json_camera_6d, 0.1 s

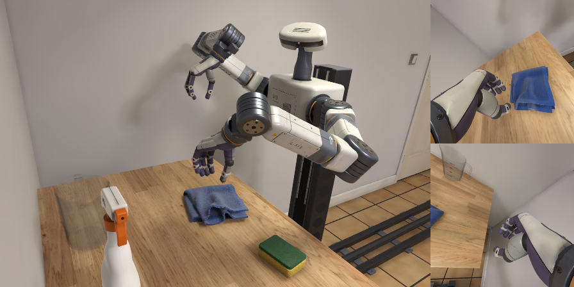R -51 -170 1091, -4 93 38, -98 5 -21, 32, tips 15 23 125, 21 70 125, 4 70 125, -13 71 122, -28 73 109. L 3 77 798, -7 91 41, 69 34 -64, 32, tips 15 -23 124, 21 -70 125, 4 -70 125, -13 -71 121, -28 -72 110. Camera 521, 4 -93 -38
{"right": {"position": [-0.051, -0.170, 1.091], "rotation": [0.215, 0.376, -0.901, -0.976, 0.046, -0.214], "gripper": 0.032, "thumb": [0.015, 0.023, 0.125], "index": [0.021, 0.070, 0.125], "middle": [0.004, 0.070, 0.125], "ring": [-0.013, 0.071, 0.122], "little": [-0.028, 0.073, 0.109]}, "left": {"position": [0.003, 0.077, 0.798], "rotation": [0.719, -0.239, 0.652, 0.691, 0.342, -0.637], "gripper": 0.032, "thumb": [0.015, -0.023, 0.124], "index": [0.021, -0.070, 0.125], "middle": [0.004, -0.070, 0.125], "ring": [-0.013, -0.071, 0.121], "little": [-0.028, -0.072, 0.110]}}

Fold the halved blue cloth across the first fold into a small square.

{"right": {"position": [-0.051, -0.170, 1.091], "rotation": [0.215, 0.377, -0.901, -0.976, 0.046, -0.214], "gripper": 0.032, "thumb": [0.015, 0.023, 0.125], "index": [0.021, 0.071, 0.125], "middle": [0.004, 0.070, 0.125], "ring": [-0.013, 0.071, 0.122], "little": [-0.028, 0.073, 0.109]}, "left": {"position": [-0.001, 0.080, 0.797], "rotation": [0.602, -0.283, 0.747, 0.795, 0.302, -0.527], "gripper": 0.032, "thumb": [0.015, -0.023, 0.124], "index": [0.021, -0.070, 0.125], "middle": [0.004, -0.070, 0.125], "ring": [-0.013, -0.071, 0.121], "little": [-0.028, -0.073, 0.110]}}
